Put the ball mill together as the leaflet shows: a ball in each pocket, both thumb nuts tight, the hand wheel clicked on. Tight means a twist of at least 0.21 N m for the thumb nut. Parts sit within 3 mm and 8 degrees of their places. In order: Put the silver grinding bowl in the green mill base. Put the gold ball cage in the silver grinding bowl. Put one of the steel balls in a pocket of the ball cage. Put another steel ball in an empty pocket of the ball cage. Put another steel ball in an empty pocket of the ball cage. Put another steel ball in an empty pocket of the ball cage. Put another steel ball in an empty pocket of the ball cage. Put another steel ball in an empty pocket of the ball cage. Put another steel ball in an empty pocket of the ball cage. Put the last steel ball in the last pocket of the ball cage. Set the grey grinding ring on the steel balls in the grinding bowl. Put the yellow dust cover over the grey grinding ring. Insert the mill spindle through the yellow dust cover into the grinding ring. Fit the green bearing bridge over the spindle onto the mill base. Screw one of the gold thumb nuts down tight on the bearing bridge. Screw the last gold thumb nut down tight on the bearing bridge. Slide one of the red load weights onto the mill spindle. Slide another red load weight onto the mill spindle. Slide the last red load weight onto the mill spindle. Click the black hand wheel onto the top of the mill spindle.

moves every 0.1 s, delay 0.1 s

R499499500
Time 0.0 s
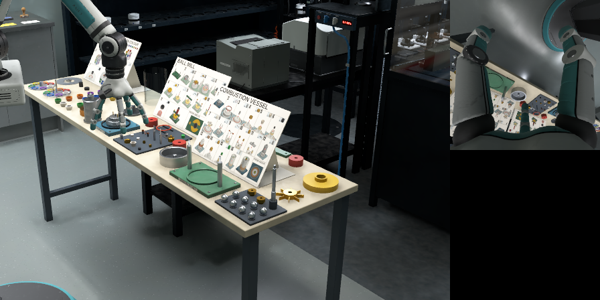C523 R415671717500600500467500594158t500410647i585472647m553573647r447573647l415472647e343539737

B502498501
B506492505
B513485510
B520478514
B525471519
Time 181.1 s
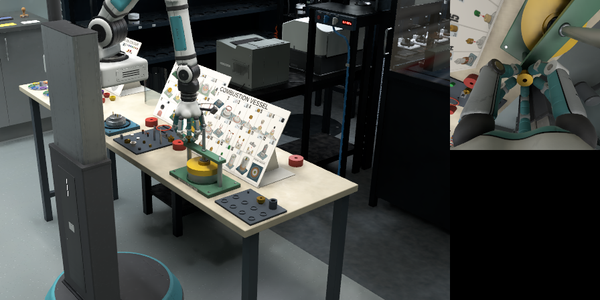C523 R469710778499600500410500456032t500476646i522493645m514519646r485519646l477492646e445549789

R499500500500449500500t500498500m501501500r500501500l499500500
R499500500500449500500i502499500
R499499500500449500500i502499501m501501501l498500501
R499499500500450500500r499501501
R499500500501450500500
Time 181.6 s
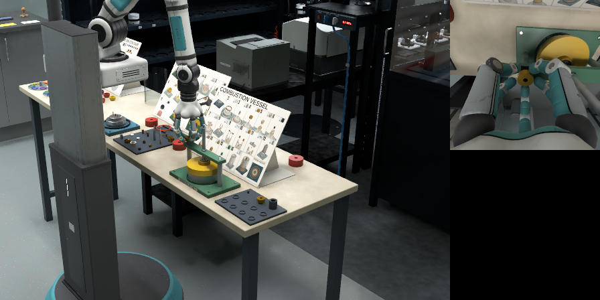C523 R469710778499600500487500401035t500474646i524492646m515521646r485521646l476492646e445549789

R499500500501449500500
R500499500500449499500t500499500
R500499501500449499500
R499499501500449500500
R499500500500449500500
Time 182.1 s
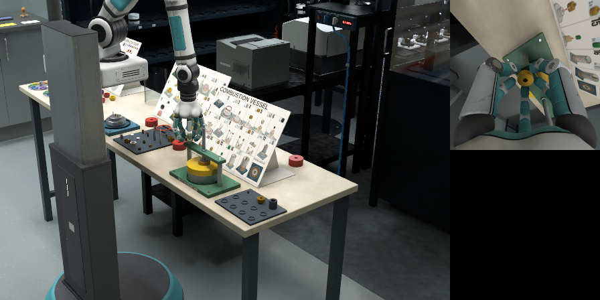C523 R469710778500600500575500433037t500473646i525492646m516521647r484522647l475492647e445549789

R500500500501449500500
R500499500500449500500
R499499500500449500500
R499499500500449500500
R499500500500450500500
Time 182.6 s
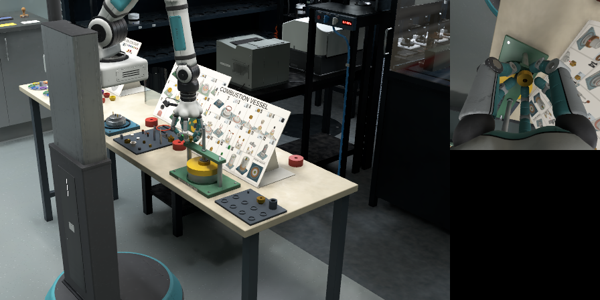C523 R469710778499600500597500525037t500473646i525492646m516521647r484522647l475492647e445549789

R499500500500450500500
R500499500500449500500
R500499500501449500500
R499499501501449500500
R499500500500449499500
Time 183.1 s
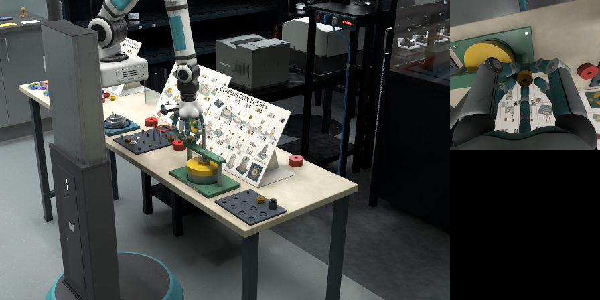C523 R469710778499600501534500594037t500473646i525492646m516521647r484522647l475492647e445549789

R499500500500449499500
R499499500500449500500
R500499500500449500500
R500499501500451500500
R499500501500467500500
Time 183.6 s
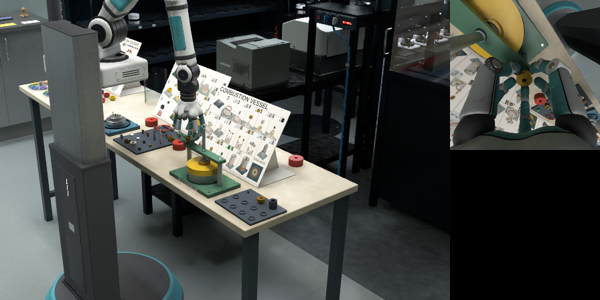C523 R469710778499600500441499581037t500473646i525492646m516521647r484522647l475492647e445549789

R499500500500487500500
hold
hold
R499499500500503500500i499500500m499499500r501499500l501500500
R499499500500505500500t500504500i496501500m497496500r503496500l505501500
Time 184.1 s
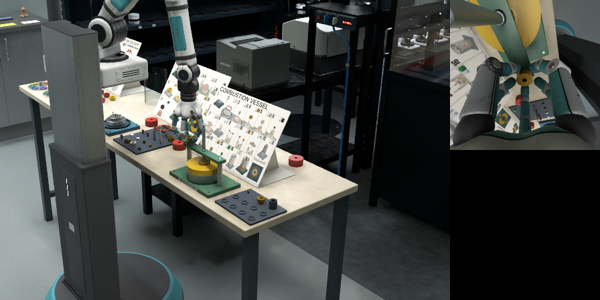C523 R469710778499600500420499560037t500473646i525492646m516521647r484522647l475492647e446549789

R500499500500505500500m496496500r503495500
R500499500500508500500t500504500i496501500m496496500r503495500l505502500
R499500501500525500500t500504500i496502500m497497500r503496500l504501500
R499500501500542500500t500501500i499500500m499498499r502498499l502501499
R499500500500549500500t500503498i494502497m496494496r504494496l508502496
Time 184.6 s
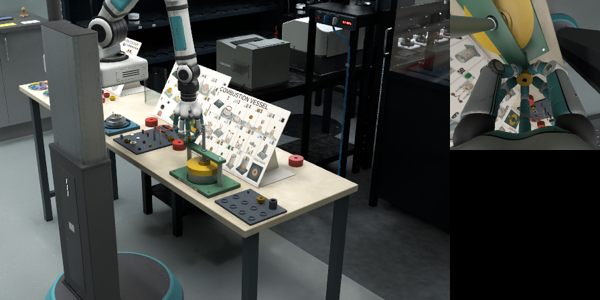C523 R469710778499600500435499576027t500478646i521493647m512517647r488517647l479494647e445549789

R499500500500551500500t500508495i488504493m491488492r508489492l515504492
R499499500499551500500t500512493i484506490m489485489r510486490l519504489
R499499499499551500500t500511494i485505491m489486490
R499498499500551500500t500510495i486504492
R498498500500551500500
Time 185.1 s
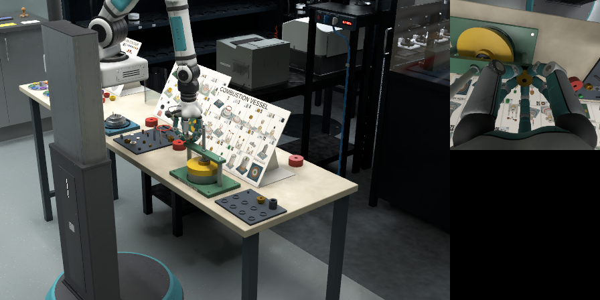C523 R469711778499600500525500597023t500479645i518494645m512515646r489515646l480495646e446549789

R498498500500551500500
R498498500500551501500
R498498500500551501500
R498498500499551500500
R497498500499551500500m488488491r509487492l518503490
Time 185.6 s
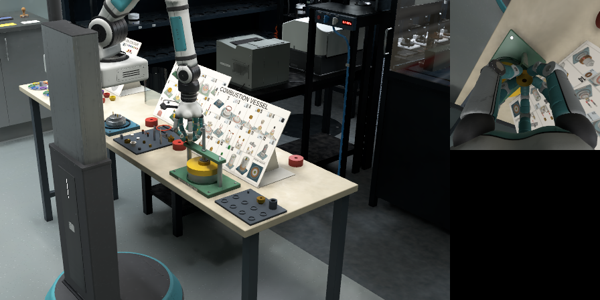C523 R470711778499600501594500533023t500479645i518494645m512515646r489515646l480495646e446549789

R497498500500551500500
R497498500500550500500
R497498500500551501500
R497498501500551501500
R497498501500551500500
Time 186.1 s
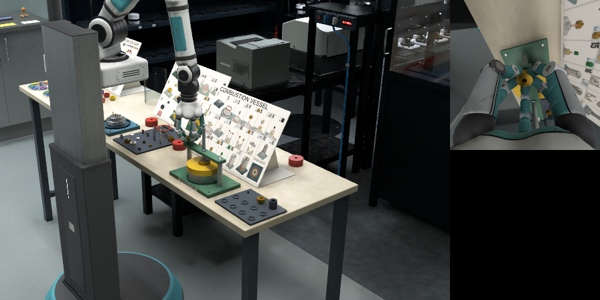C523 R470711778499600500580501440023t500479645i519494645m511515646r489515646l480494646e446549789

R497498501500551500500
R498498501500551500500
R498498501500551500500
R498498502500551500500
R498498502500551500500
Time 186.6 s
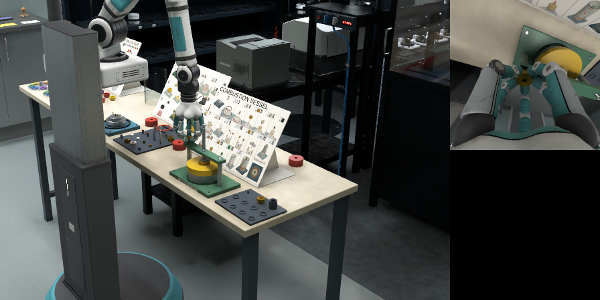C523 R469711778500600500496500400023t500479645i519494645m511515646r489515646l480494646e446550788

R498498501500550500500
R499498502500550500500
R499498502500551501500
R499498501500551501500t500510495i486502493r508487492
R499498501499551500500
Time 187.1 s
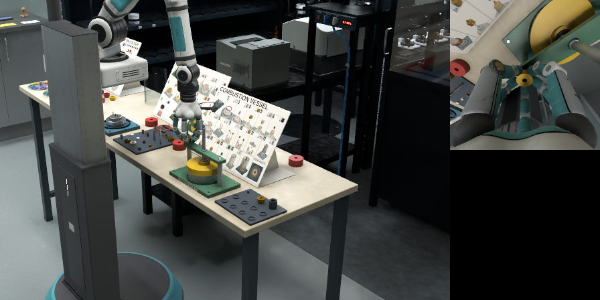C523 R469711778499600501415500447023t500479645i519494645m511515646r489515646l480494646e446550788

R499498501499551500500
R500499501500537500500
R500499501500516500500
hold
Rt500509496i488502494m490490493r506490494l516503492
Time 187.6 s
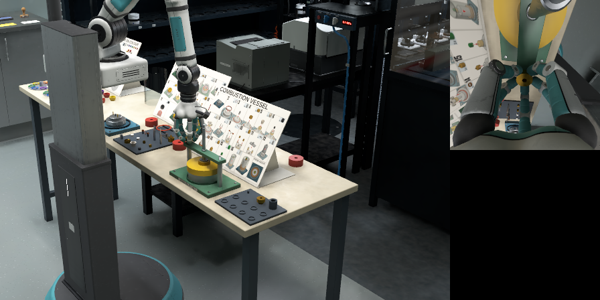C523 R469711778499600500402499517023t500479645i519494645m511515646r489514646l480494646e446550789

Rt500510495i487502493m489489492r507489493l517503491
R500498500500499500500t500505498i494501497m495494496r504495497l508502496
R500498500500497500500t500500499i499500500m500499500r501500500l500501500
R500499501500495499500t500499500i501500500m500501500r500501500l499500500
R500499501500494499500m500501500
R499499500500494500500t500499500i500499499m500500499r500500499l499500499
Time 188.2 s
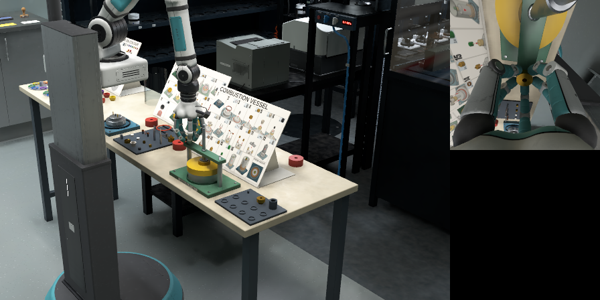C523 R469711778499600500401499514026t500478645i520494646m512517647r488516646l479494647e446549789

R499499500500494500500t500498499i501499499m501501499r499501499l499499499
R500499500500483500500t500496500i503498500m502502500r498503500l497499500
R500499500500465500500t500497500i503498500m502502500r498503500
R499499501500453500500t500499500i502499500r499501500
R499499501501450500500t500501500m502502500r498502500l498499500
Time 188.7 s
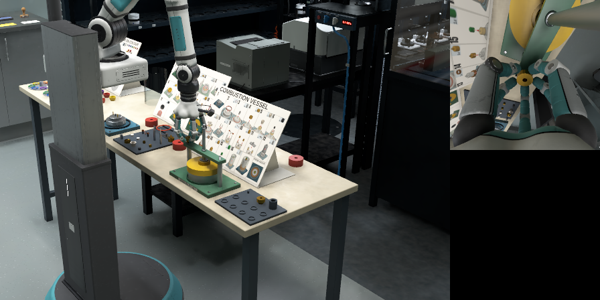C523 R469710778499600500402499481032t500474645i523492646m514519646r486518646l477493646e446549789

R499499500501449500500t500500501i501500501m502503501r498503501
R499499499500449500500t500499501i502500501
R499499500500450500500m501502500
R500499501501450500500
R500500500501449500500t500499500i501499500
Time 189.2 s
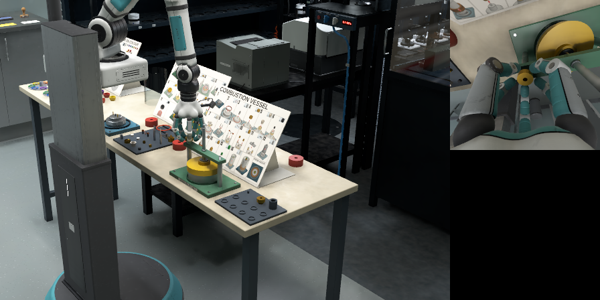C523 R469710778499600500460500408037t500474646i525492646m516522647r484521647l475492646e445549789

R499500500500449499500r500501500
R499499500500450499500
R499499500500450500500
R499500500500450500500
R500500501501449500500
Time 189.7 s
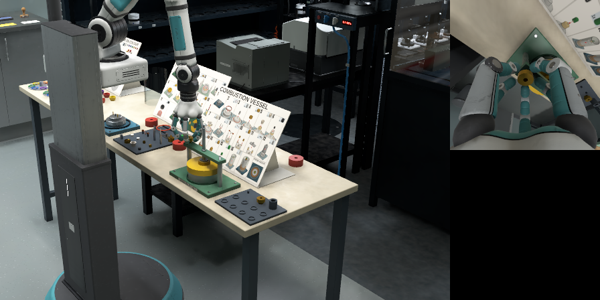C523 R469710778499600500553500415038t500473646i526491646m516522646r484522647l475492646e445549789

R500499500501449500500
R499499500500450500500
R499499500500450500500
R499499500500449500500
R500500500500449500500
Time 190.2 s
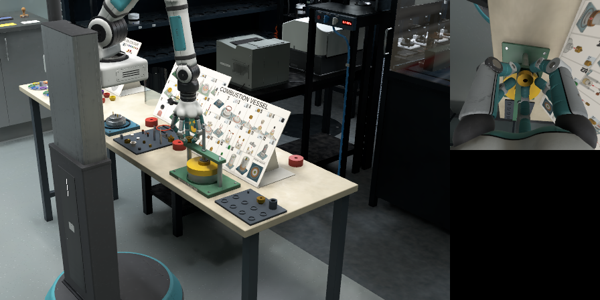C523 R469710778499600500600501495038t500473646i526491646m516522646r484522647l475492646e445549789

R500500501500450500500
R499499500501450500500
R499499500501449500500
R499499500500449499500
R499500500500450499500
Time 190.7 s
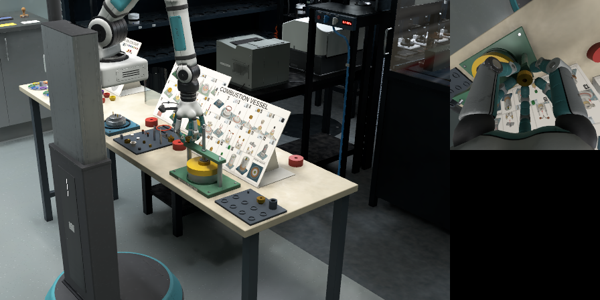C523 R469710778499600501560500580038t500473646i526491646m516522646r484522647l475492646e445549789

R499500500500450500500
R500499500500449500500
R500499501500449500500
R499499501500450500500
R499500500501450500500
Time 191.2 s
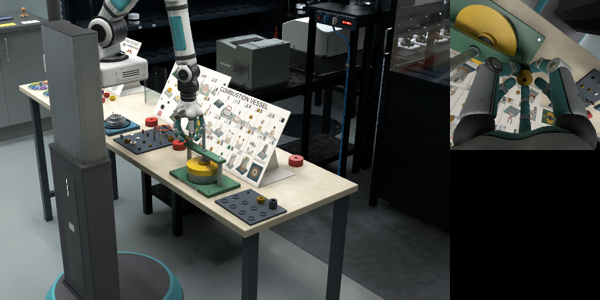C523 R469710778499600500468500595038t500473646i526491646m516522646r484522647l475492646e445549789

R499500500501456500500
R499499500500475499500
hold
hold
R500500500500503500500r500499499
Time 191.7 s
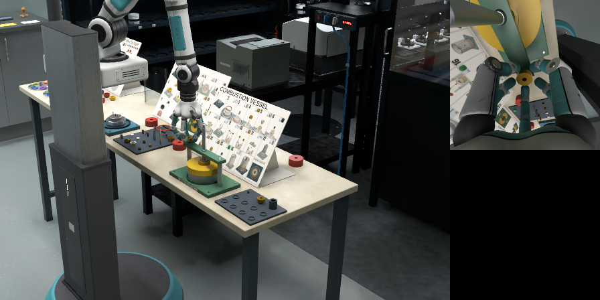C523 R469710778500600500420500559038t500473646i526491646m516522646r484522647l475492646e445549789

R500500500500505500500t500503500i497501500m498497500r502496499l503501500
R499500500500505500500t500504500i496502500r503496500l504501500
R499499500500508500500m497497500
R499499500500525500500t500504500i496502500m497496500r502497500l504501500
R500499500500542500500t500504500i496501500r502497500l504501500
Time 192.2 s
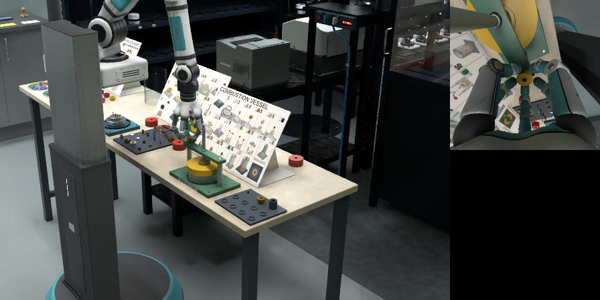C523 R469710778500600500426499567031t500476646i523493646m514520646r487519646l478493646e445549789

R499500500500549500500t500502500i498500500m499498500r501499500l500499500
R499500501500550501500t500503498i495501497m497495497r504495497l506502497
R499500501500551501500t500508495i489504493m493490493r507489492l512504493
R500500500499551500500t500511494i485505491m490487491r509484490l517506491
R499499500499551500500m492489492r508485491l516505491
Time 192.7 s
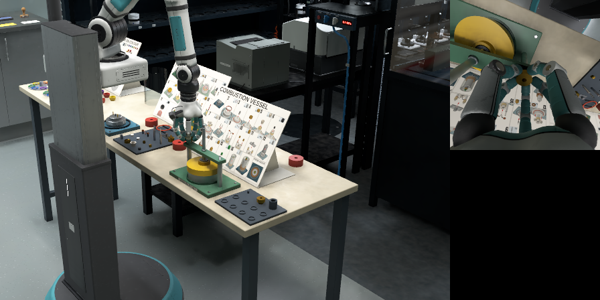C523 R469710778499600501506499600024t500479646i519493645m511515645r490517646l480494646e446549789

R499498500500551500500m492489493
R499498499500551500500i487506493r506485491
R499498499500551500500r506484491
R499498500500551500500l515504492
R498499499500551500500
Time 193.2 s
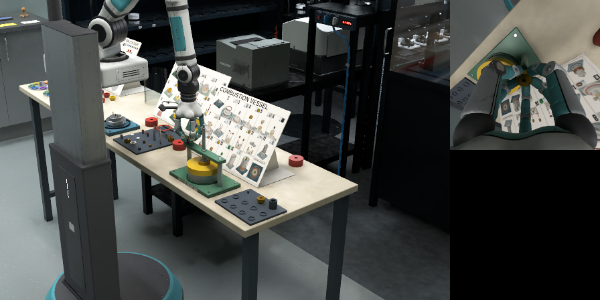C523 R469710778500600500586500551023t500480645i518494645m511515645r490517645l480494645e446549789

R498499499500551501500
R498498500500551501500
R498498500499551500500
R498499500499551500500
R497499500500551500500m493489493r505483491
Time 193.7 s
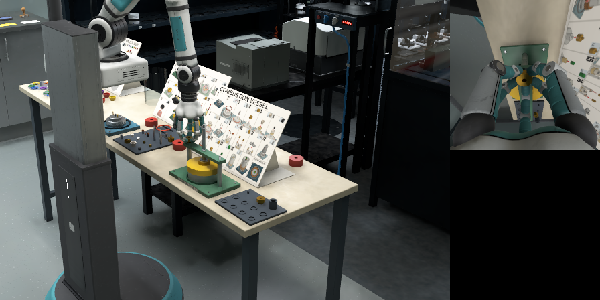C523 R470711778499600500591501458023t500480645i518494645m511515645r490517645l481494645e446549789

R497498500500551500500
R497498500500551500500
R497499501500551500500
R497499501500551501500
R497498501500551501500
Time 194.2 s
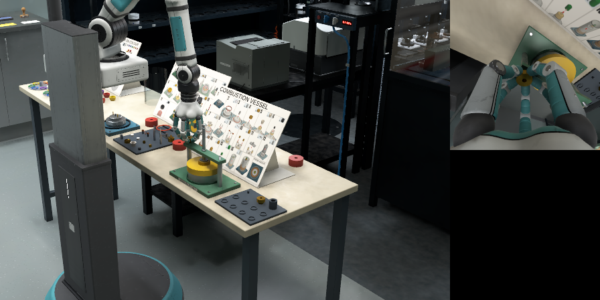C523 R470711778500600500516500401023t500480645i518494645m511515645r489517645l481494645e446549789

R497499501500551500500
R497499501500551500500
R498498502500551500500i488506493r504483491
R498499502500551500500
R498499502500551501500
